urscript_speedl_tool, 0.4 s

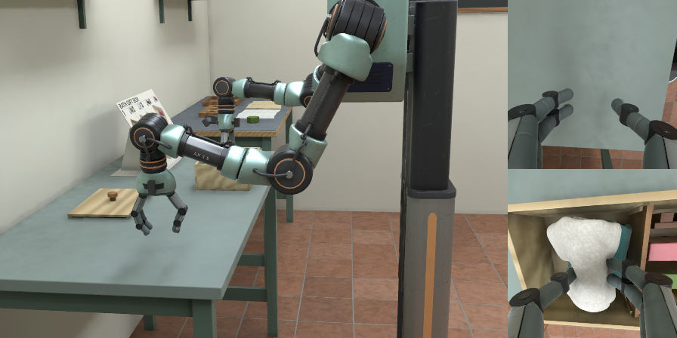R -103 474 2092, -2 99 -10, 14 10 98, 38, tips 0 -28 146, 12 27 146, -12 27 146. L -226 478 1394, 3 98 17, 99 -1 -12, 50, tips 0 34 146, 12 -33 147, -12 -33 147. Base. Camera 563, -1 24 97, 100 2 0

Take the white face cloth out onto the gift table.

speedl(in_tool([0.000, -0.005, -0.004, 0.00, 0.00, 0.00]), a=5) # right
rq_move(167) # right
set_thumb([0.000, -0.001, -0.003]) # right
set_index([0.000, 0.000, 0.000]) # right
set_middle([0.000, 0.001, 0.000]) # right
speedl(in_tool([0.000, 0.000, 0.000, 0.00, 0.00, 0.00]), a=5) # left
rq_move(154) # left
set_thumb([0.000, 0.000, 0.000]) # left
set_index([0.000, 0.000, 0.000]) # left
set_middle([0.000, 0.000, 0.000]) # left
set_base([0.000, 0.000, 0.000])
